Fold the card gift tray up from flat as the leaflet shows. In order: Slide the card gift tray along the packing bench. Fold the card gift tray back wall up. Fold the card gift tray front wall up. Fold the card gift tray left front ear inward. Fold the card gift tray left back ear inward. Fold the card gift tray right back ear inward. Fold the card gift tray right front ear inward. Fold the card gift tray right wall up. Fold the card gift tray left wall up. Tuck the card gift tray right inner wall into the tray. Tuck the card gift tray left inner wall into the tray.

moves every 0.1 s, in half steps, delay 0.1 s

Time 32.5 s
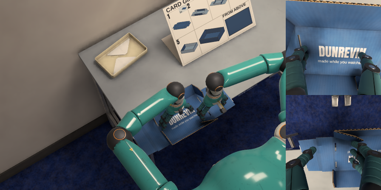C560 R533912456500600500413500450090t500446646i512553647m488553647e606855476 L495918453499600500587500550126t500576645i512426646m488426647e444849400

R500432512 Lm500509503
R500436512i500500499
R499460509i500499500
R500488504
Lt500495502
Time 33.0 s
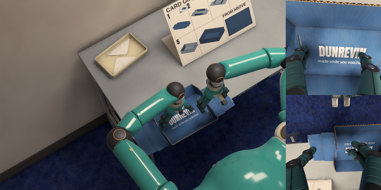C560 R533897458500600500413500450090t500446646i512553647m488553647e606848476 L495918453499600500587500550126t500576645i512426647m488426647e444849400

hold
hold
hold
hold
hold
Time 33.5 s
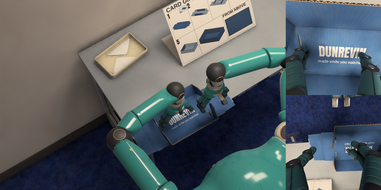C560 R534897458500600500413500450089t500446646i512553647m488553647e606848476 L495918453499600500587500550126t500576645i512426647m488426647e444849400

R501502503
Re501490498
hold
hold
R519506512493500512500t500508500i500492500m500492500 Lt500495503m500509503
R540510523485500524500t500512500i500489500m500488500 Lt500494503
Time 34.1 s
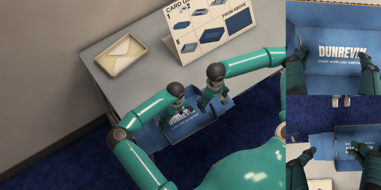C560 R534897458499600499414499450089t500446646i512553647m488552647e606847476 L495918453499600500587500550126t500576645i512426647m488426647e444849400

R551512528484500530500i500489500m500488500
R550510526483500532500t500506500i500489500m500488500
R548510525483500532500t500504500i500488500m500488500
R548510528482500529500t500504500i500489500m500495500 Lt500495502
R551510528482500529500t500509500i500495500m500495500
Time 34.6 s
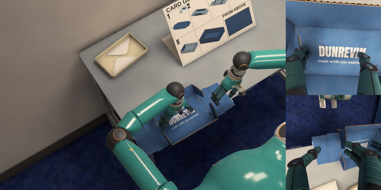C560 R546900465472595484418468453058t500459646i512535647m488534647e634846466 L495918453500600501587500550126t500575646i512426647m488426646e444849399

R550514526484500530500t500503499i500497499m500497499 Lt500495501
R543528522487500525500t500514497i500489497m500486497 Lm500510503
R535546520490500520500t500503500i500499500m500499500
R520558513494500510500t500514497i500490498m500491498
R509562508498500503500t500499501i500504501m500504501
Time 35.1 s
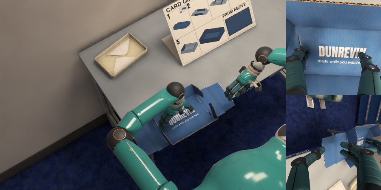C560 R557907470452583473428445458039t500470645i512526646m488526646e650840454 L495918453499600500587500550126t500575645i512426646m488426646e444849400

R502564504m500504501
R500558500
R484538492
R467514484
R461502480
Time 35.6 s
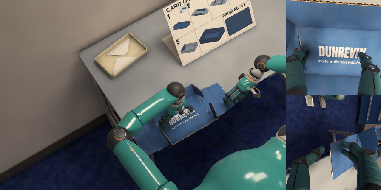C560 R556920469451583472428444459042t500470645i512529646m488529646e648847456 L495918453499600500587500550126t500575645i512426646m488426646e444849400

R463498479
R478488486e489496510 Lt500494503
R490474496501500498500
R496456500502500497500
R490440496503500495500
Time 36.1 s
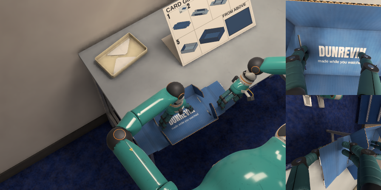C560 R549917466452584473428445458043t500469645i512529646m488530646e645848459 L495918453499600501587500550126t500575646i512426646m488426646e444849400

R482432491504500493500 Lm500510504
R472434485504500490500
R460440477504500490500
R452446475505500492500
R447458471504500493500 Lt500495502
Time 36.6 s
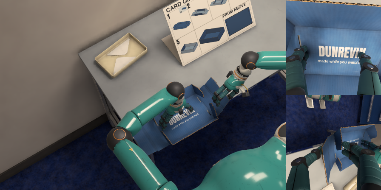C560 R543900461458588477424452456044t500468646i512529646m488530646e641845461 L495918453500600500587500550126t500575646i512426646m488426647e444849400

R444470469504500493500
R445482470503500492500
R449492472502500494500t500502499e439506530
R457498478502500497500t500503499
R467500484502500497500
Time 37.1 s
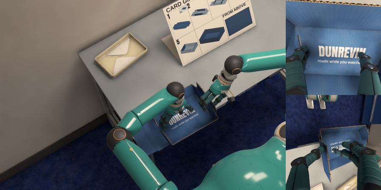C560 R529894454464591480421459455044t500468645i512529646m488530646e625848470 L495918453500600500587500550126t500575646i512426647m488426647e444849400

R474502488t500503500 Lt500495501
R481500493501500498500
R492482497
R504462505 Li500506503
R516456520503500495500 Lt500495502
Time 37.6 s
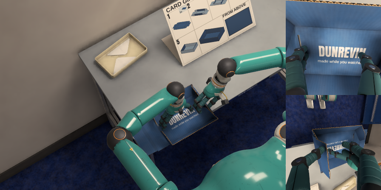C560 R524891451466592481420461454043t500469646i512529646m488530646e617848473 L495918453499600500587500550126t500575645i512426647m488426647e444849400

R524460534505500489500
R534476552509500482500
R540492561511500479500t500499500 Li500506502
R527500543510500485500 Lt500495503
R508502517 Lm500509503
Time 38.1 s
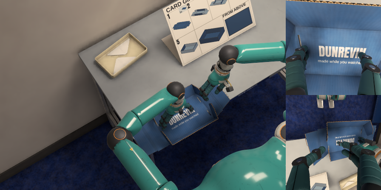C560 R533884462478597487416475452042t500470645i512530646m488530646e619843472 L495918453499600500587501550126t500575645i512426647m488426647e444849400

Rt500499500
hold
Rt500495500i500504500m500504500 L500512500t500493501i500507500m500509501
R497502501t500487500i500513500m500513500 L498482499t500487500i500512500m500513500
R494502501t500480500i500520500m500520500 L498444499t500488500
R493502500501500498500t500482500i500519500m500519500 L500416500t500491499i500510499m500510499
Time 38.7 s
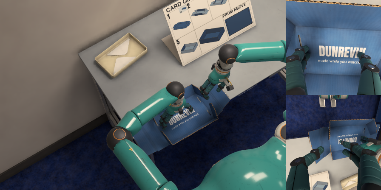C560 R533884463479597489416476452052t500464645i512534646m488534647e618843473 L495917453500600500587500550119t500569646i512433647m488434648e444848399

R489506498502500497500 L500412496t500494499i500510499m500510499
R482510498503500495500t500495500 L483426482502500497500t500494500i500511500m500511500
R477512499502500494500 L460442466504500490500t500494500i500512500m500512500
R469514497503500492500 L434464447506500487500t500493500i500512497m500512496
R463516495505500492500 L419488433507500485500t500492499i500512492m500512491
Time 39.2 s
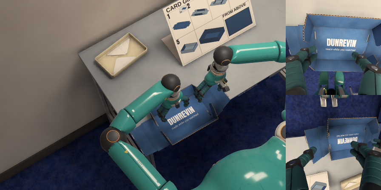C560 R529886463482598490415480451089t500447646i512552647m488552647e612844474 L491897449503600502587496550089t500557646i512450647m488451647e438839393

R457522494506500490500 L417500429508500484500t500491500i500513486m500513485e419502388
R451524495507500488500 L422504429509500482500t500491497i500511487m500510488
R445528494509500486500e417502504 L432514424511500479500t500491493i500503493m500503493
R442536494510500485500e413500499 L444526420514500474500t500491490i500503497m500502498
R449548494509500486500e424514497 L457534418516500470500t500488487
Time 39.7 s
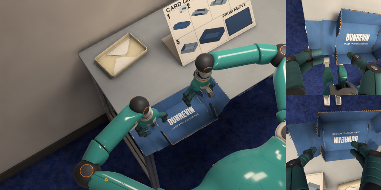C560 R517892462493600496414491450089t500446646i512553647m488553647e594845476 L471896430519598511585478548057t500543643i512469632m488469631e418840362

R460562496505500492500e446528496 L468540423516500470500t500484494i500506497m500508497
R478574498502500497500 L477550438514500474500t500502502i500501500m500501500
R491580499 L482560453511500479500t500503499
R496574500 L489566472t500502496i500498501
R496564500 L496568488500500496500t500497497i500503499m500502499
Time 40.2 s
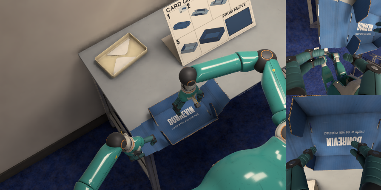C560 R509909461500600500413500450089t500446646i512553647m488553647e582853476 L464908413542588524576452543045t500533634i512471630m488472630e413843330

R497548501 L501566498t500489497i500509497m500509497
R501536498 L504562500t500500499i500501500m500501500
R503522499 L515538510t500502499i500496501m500496501
R503522499 L528514520
L536502525
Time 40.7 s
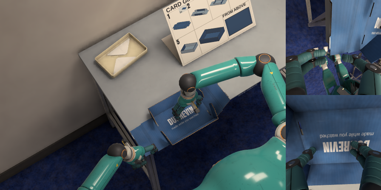C560 R508918461499600500413499450089t500446645i512552646m488552646e582858476 L465923411544587525575450543039t500529630i512474630m488474630e413850331

Ri500502501 L536498522e499506532
L522488514
Rm500502501 L508474505499500502500
L502456504498500503500
Ri500503501 L506442506497500505500
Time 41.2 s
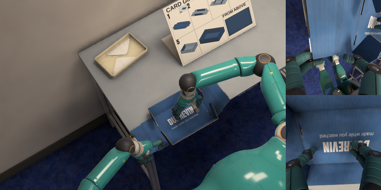C560 R508918461499600500413499450089t500445645i512552646m488552646e581858476 L472921416543587524575451543044t500531630i512470630m488470630e413851338

Rt500502501 L517436511496500507500
L527436517495502508500
L538440522495502508500
Rm500502500 L545448526495500508500i500502499e512476564
Ri500504500 L551458532495500508500i500503499
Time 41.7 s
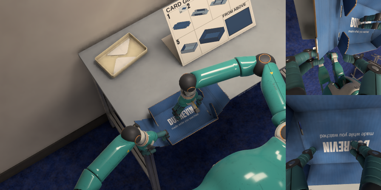C560 R508918461499600500413499450089t500446645i512552647m488552647e582858476 L477905418537590521579457545044t500531630i512468631m488470630e413845345

Rm500503500 L554468534496500507500
L552482533496500507500
L546488532498500506500i500503499
L538496529500500504500i500503499
L531502522498500503500
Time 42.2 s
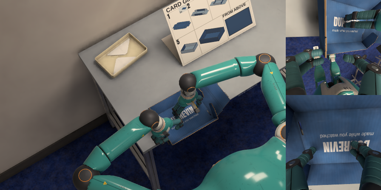C560 R508918461499600500413499450089t500446646i512552647m488553647e582858475 L491897426531593518581464546044t500531629i512469631m488470630e419842365

Ri500504500 L524506518498500503500i500503499
Rt500502500 L518506513
L509504508
L502502504500500500500i500503500
Ri500504500
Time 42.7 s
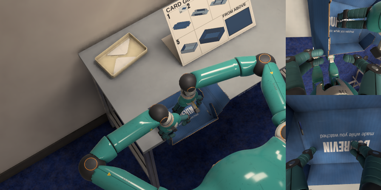C560 R508918461499600500413499450089t500446645i512553647m488553647e582858476 L497898430529594517582467547044t500531629i512470630m488470630e422843373

Li500504500
hold
hold
hold
Ri500505501m500502500
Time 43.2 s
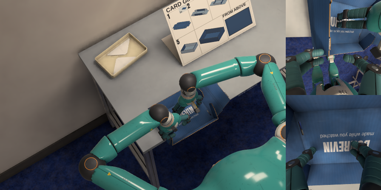C560 R508918461499600500413499450089t500446645i512553646m488553647e582858476 L497898430528594517582467547043t500531629i512471631m488470630e422843373

L499500502i500502499
Ri500505500 L497484501
Rt500501501i500505500 L494458498
Rm500499500 L490448501497492501500
L488458504496480502500i500501500
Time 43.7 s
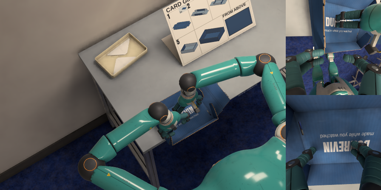C560 R508918461499600500413499450090t500446645i512553647m488554647e582858476 L496892430528594517582467547043t500531629i512472630m488470630e422841372

L487476506496472502500i500499500e502470497
Rt500502501m500499500 L487492509496468502500i500498501
Rm500498500 L489500510495466504500
Ri500506500 L488500511493464503500
L488500511493464503500
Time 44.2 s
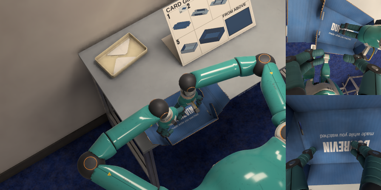C560 R508918461499600500413499450090t500446646i512552647m488554647e581858476 L493888431521596520566471569043t500531630i512471631m488470630e423835372

L488500511495464504500
L488500511495464504500
L488500511495466504500
L488502511495466504500
L487502509495464504500
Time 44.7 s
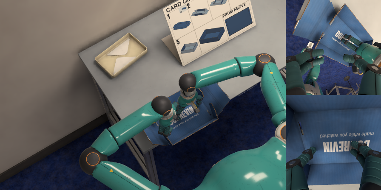C560 R508918461499600500413499450090t500446646i512552647m488553647e581858476 L490887434511597520541477588043t500531630i512471631m488470630e425832374

L489502510495464504500
Rt500502500 L488502511495466504500
Ri500507500m500498500 L488502511495466504500e510488511
L488500511493464503500e515484514
L488500511493464503500
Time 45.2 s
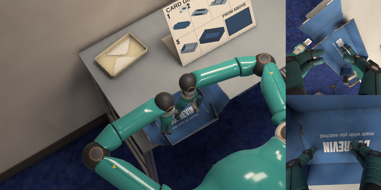C560 R508918461499600500413499450090t500446645i512553646m488553646e581858476 L487888436501598518510482598043t500531630i512471631m488470630e428830378

L488500511495466504500
L488502511496466502500
L491506511496464502500
L496514510497464501500
L502522508501464498500
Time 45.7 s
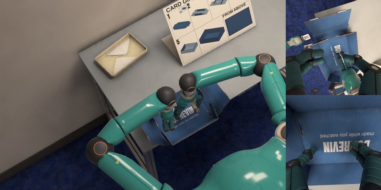C560 R508918461499600500413499450089t500446645i512553646m488552646e582858476 L484888438494599512477486596043t500531630i512471631m488470630e431828381

L505530508502466497500
L507534507502466497500
Rt500502501m500499501 L506526506502474497500
hold
hold
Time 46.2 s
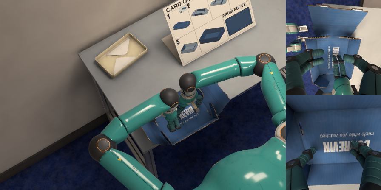C560 R508918461499600500413499450089t500446645i512553646m488552647e582858476 L486895440493599512451486586043t500531630i512471631m488470630e433830385

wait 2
Ri500505500m500500501 Lt500504503i500495503m500496503
Lt500522509i500477510m500478510
Ri500504500m500501500 L498502503t500547507i500451508m500451509
Lt500557496i500443498m500442499
Ri500500501 L499502502t500546488i500454489m500454489
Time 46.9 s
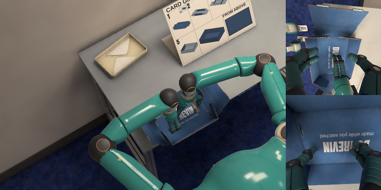C560 R508918461499600500413499450092t500446646i512557647m488552647e582858476 L486895440493599512451486586090t500554639i512446641m488447641e433830385

Ri500499500
Ri500498500 Lt500512492i500487492m500488492
Ri500497500 Li500494496
Ri500496500m500502500 Lt500503498
Rt500506501i500496501m500498501 L499518502
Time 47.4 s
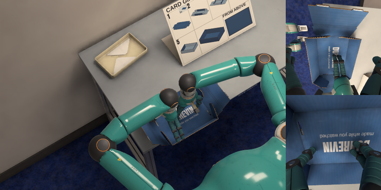C560 R508918461499600500413499450092t500445646i512557646m488552646e581858476 L486895440493599512451486586126t500601626i512398629m488400630e433830385

Rt500511500i500492501m500494501 L501544503498498499500
Rt500514500i500490501m500491501 L501564503e499526509
Rt500513500m500492501 L498568503
Rt500511501i500492501m500493501 L494554510
Rt500507501i500495501m500496501 L486532522
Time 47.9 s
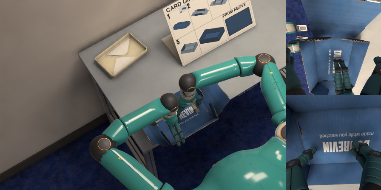C560 R507918461499600500413499450088t500448645i512555646m488551646e581858476 L486906440493599512451487586126t500602625i512397628m488399630e433836386

Rt500504501i500497501m500498501 L483514532498500499500
Rt500502500i500498500m500499500 L480504535
R504524500499500497500t500501500i500499500 L482508529495500497500
Rt500500501m500501500 L489516514490500494500i500502501
R504522500t500499501 L496522507485500490500
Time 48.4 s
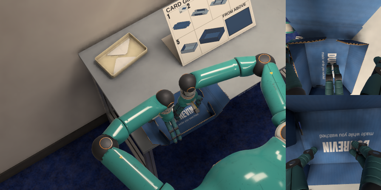C560 R507918461499600501413499450086t500449645i512554646m488550646e581858476 L482910446495600509451490586126t500602625i512396628m488397628e434839388

L498522503482500491500
Rt500499500 L502516497
L511506483502500501500
L512500481m500499499
Rt500498500 L506500490503500502500i500498498
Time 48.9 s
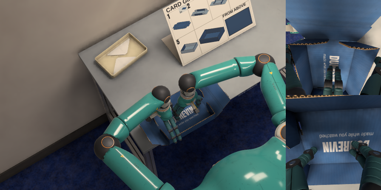C560 R507918461499600501413499450086t500449645i512553646m488550646e581858476 L483914445501600498450502587126t500603625i512400630m488399629e434843390

Rm500502500 L501502498i500497498m500499499
hold
Ri500500501 Lt500499501i500497498
Li500501501m500499500
R504502500 L499500502t500499500i500511507m500500501
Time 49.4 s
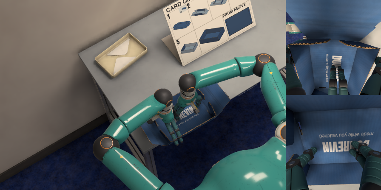C560 R507918461499600500413499450086t500448645i512553646m488550646e581858476 L484913443500600500450500587126t500603625i512397628m488399629e434842389

R503472499 L501496503i500514509m500501500
R504440500e503462502 L501494503t500495504i500501501m500504503
R510420504t500499500i500499500m500501500e506450502 Li500495497
R519418507 L500498500t500493506i500496498m500504503
R527422510 Lt500496503i500503502
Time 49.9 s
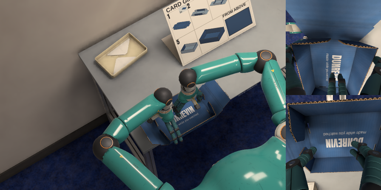C560 R509907461500600500413500450089t500447645i512553647m488552646e582852476 L484912443500600500450500587126t500599628i512400631m488400631e434842389

R541434517498500503500 Lt500498502m500504503
R557446526495500508500 Lt500499501
R569466534490500512500 Lt500498501m500504502
R576482541489500517500 Li500502502m500504503
R581490544488500519500
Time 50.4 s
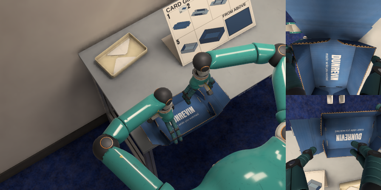C560 R521891467494600497414493450089t500446645i512553647m488552646e598845476 L484912443500600500450500587126t500597629i512402632m488403632e434841389

R581494544488500519500e619494473 Lt500498502i500503502
R579500543487500520500e612490464 Li500504502m500504503e502496501
R577506539487500520500
R573514539488500523500
R567522540488500523500 Lt500497502i500502502m500504502
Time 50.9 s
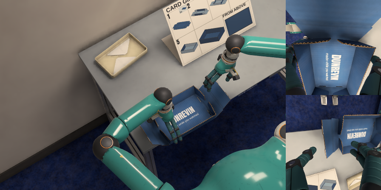C560 R542889478475596486417471452089t500446645i512553647m488552646e629843469 L484912444500600500450500587126t500597630i512405633m488404634e434841389

R564524541486500522500 Li500503502
R564526538486500522500 Lt500496503i500504503m500505503
R548518528492500516500 Lt500495503i500504503
R523508512497500508500 Lt500495504i500505503m500505503
Lt500494504m500506504
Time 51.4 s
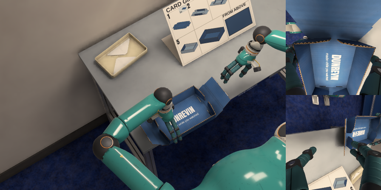C560 R558895487457587476425451457089t500446645i512553647m488552646e645842458 L484912444500600500450500587126t500595631i512406635m488406635e434841389

Li500505503
Lt500493504i500506503m500507504
Lt500490507i500510505m500511505
Li500510505m500511505
R499500497 Lt500491505i500509504m500510504
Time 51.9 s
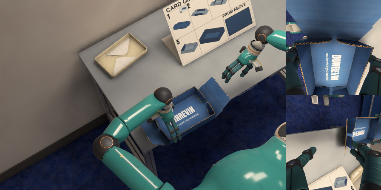C560 R559895487456587476425450457089t500446645i512553647m488552646e645842458 L484912444500600500450500587126t500590635i512412637m488412637e434841389

R499500497498500499500 Lt500491505i500509505m500510505
Lt500491504i500509504m500509504
Lt500492504i500509504m500510504
Lt500491504i500510504m500510505
R499508502t500505500i500496500m500494500 Lt500494503i500506503m500507503
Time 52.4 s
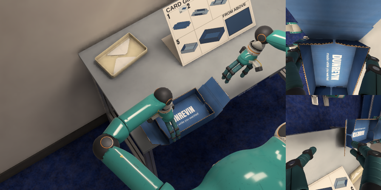C560 R559895487457587475425450457089t500446645i512553647m488552646e645842458 L484912443500600500450500587126t500583639i512419641m488419641e434841389

R494532498t500512500i500489500m500487500 L499506502t500498501i500501501m500502501
R489558495i500489500m500487500 L498510503t500501499i500498499m500499499
R484566492t500508500i500489500m500487500 L498514503t500502498i500497498m500497498
R478560486t500504500i500488500m500488500e487518509 L498514503t500504498i500497498m500496498
R463534479t500504500i500488500m500495500
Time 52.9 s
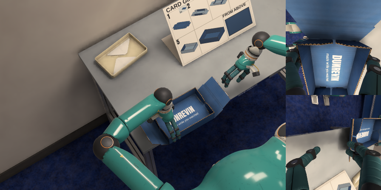C560 R557905486457587475425450457065t500458645i512542647m488539646e644846460 L484913444500600500450500587126t500585638i512416639m488417639e434841389

R457508478t500509500i500495500m500495500 L498506499t500501499i500500499
R472500485t500506500m500500501 Li500501500
R492500495t500509499i500492499m500491499 Lt500498500
Rt500520495i500481496m500481496 Lt500498501
Rt500532488i500473491m500473491 Lt500497502m500502501
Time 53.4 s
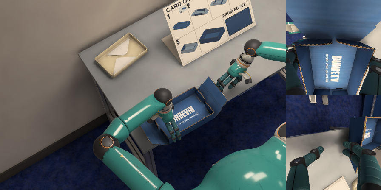C560 R549909482457587475425450457047t500467645i512531647m488531647e640848462 L484914444500600500450500587126t500589635i512414637m488413637e434842390

Rt500496501i500505501m500506501
Rt500485505
Ri500517505 Lm500502501
Ri500507501 Lt500497502i500502501m500503501
hold
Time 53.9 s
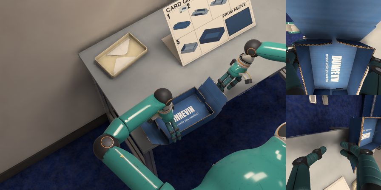C560 R550909482457587475425450457038t500471645i512527647m488527646e641848462 L484914444500600500450500587126t500588635i512414637m488413637e434842390

hold
Lt500497502
Lt500502498i500494498m500496498
L502502497t500506496i500491496m500492496
Lt500508495i500490495m500490495
Lt500508495i500493496m500492496
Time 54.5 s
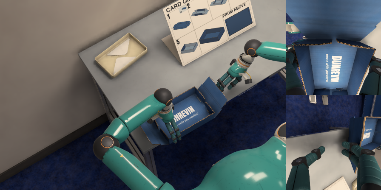C560 R550909482457587475425450457043t500470646i512530647m488529646e641848462 L484914444500600500450500587126t500591633i512408635m488410635e434842390

Lt500506496i500497498m500494496
Lt500503498m500499500
Lt500496504i500504503m500505504
Lt500494505
Lm500505503
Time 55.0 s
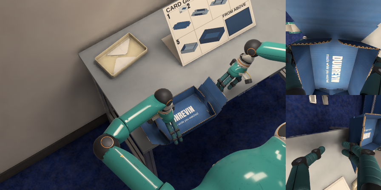C560 R550909482457587475425450457043t500470646i512530647m488529646e641848462 L484914444500600500450500587126t500599629i512403632m488403632e434842390

Lm500505503
Lt500497502m500504502
Lt500497502
hold
L497500501t500497502i500502501
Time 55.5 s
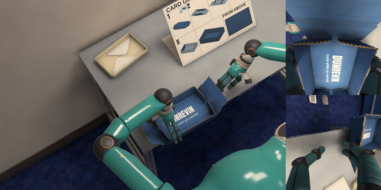C560 R550909482457587475425450457043t500470646i512530647m488529646e641848462 L484914444500600500450500587126t500595631i512405633m488407634e434842390

L496494502
L497490505m500503502
Lt500497502m500504502
L499496502t500496503i500502501
Lt500495503i500504502m500505502
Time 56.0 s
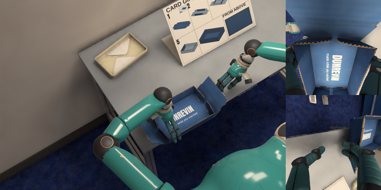C560 R550909482457587475425450457043t500470646i512530647m488529646e641848462 L483912444500600500450500587126t500593633i512406634m488409635e434841390

Lt500495503i500505503m500505503
Lt500495503i500505503m500505503
Lt500494504i500506503m500506504
Lt500494504i500506503m500506504
Lt500494504i500506503m500506504
